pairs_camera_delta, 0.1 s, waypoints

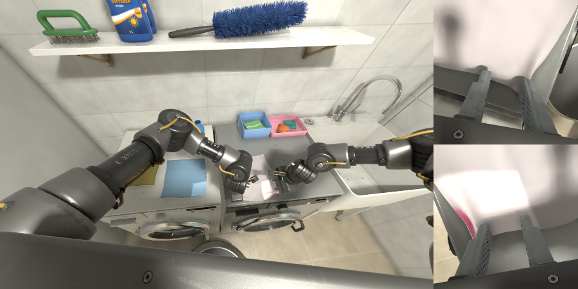R 292 197 715, -13 48 87, -10 -88 47, 34. L 85 227 695, 8 46 88, 10 88 -47, 35. Base. Head 5 50. Camera 1007, 0 -64 -77

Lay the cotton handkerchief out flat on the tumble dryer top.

R: position x=+0 y=+5 z=+3 rotation rx=-0.6 ry=-0.4 rz=+0.3 | L: position x=-1 y=-5 z=+8 rotation rx=-0.2 ry=+0.3 rz=-0.3 | head pan=-0.3 tilt=+0.1
